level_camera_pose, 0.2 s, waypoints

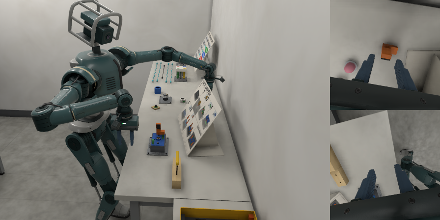R -157 670 1019, 0 100 0, -100 0 4, 39. L 289 754 1665, 0 100 0, -15 0 -99, 42. Base. Camera 851, 1 45 89, 100 -2 0
R461668505500600500400500504039 L572689666500600500485500401042 B500500500

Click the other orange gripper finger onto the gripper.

R459667502500600501400500505038 L572689666500600500486500401042
